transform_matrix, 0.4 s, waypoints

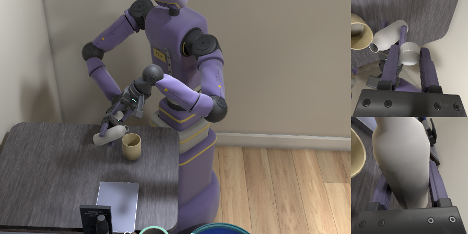R 437 80 81, 80 60 -6, 36 -39 85, 41. L 418 138 219, 46 -34 -82, 54 -62 57, 25. Camera 1087 1039 1211, -53 -52 -67, -72 69 3
right matrix: -0.478 0.361 0.801 0.437 0.700 -0.394 0.596 0.080 0.531 0.845 -0.065 0.081; gripper: 0.041
left matrix: 0.700 0.543 0.463 0.418 0.707 -0.619 -0.342 0.138 0.101 0.567 -0.817 0.219; gripper: 0.025

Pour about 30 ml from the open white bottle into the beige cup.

right matrix: -0.555 0.195 0.809 0.436 0.782 -0.212 0.587 0.081 0.286 0.958 -0.035 0.090; gripper: 0.032
left matrix: 0.700 0.544 0.462 0.418 0.707 -0.619 -0.342 0.138 0.100 0.566 -0.818 0.219; gripper: 0.000
